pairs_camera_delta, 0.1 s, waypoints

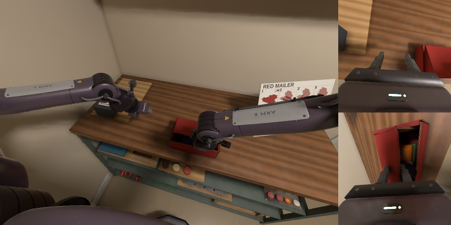R 150 108 654, 15 9 98, -20 98 -6, 33. L -126 -11 677, 21 15 97, 96 15 -23, 60. Base. Head 16 47. Camera 1531, 0 -68 -73

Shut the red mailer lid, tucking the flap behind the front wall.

R: position x=-2 y=+9 z=-2 rotation rx=-8.9 ry=-1.5 rz=+1.3 grip=+19 | L: position x=+0 y=+0 z=+0 rotation rx=+0.4 ry=-0.2 rz=+0.5 | base forward=+0 left=+0 turn_left=+0.0 | head pan=-0.1 tilt=+0.0
